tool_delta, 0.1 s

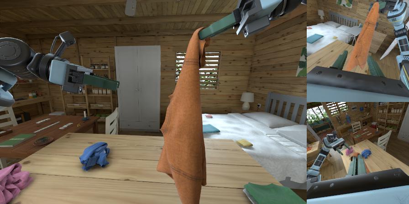R 129 -105 322, -84 35 42, 45 0 89, 3. L -109 20 321, 94 28 20, 21 0 -98, 60. Base. Head 5 12. Camera 1338, 0 21 98, 100 0 0

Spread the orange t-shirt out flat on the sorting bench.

R502499499500500500498 L458506488501502499500 B500500500
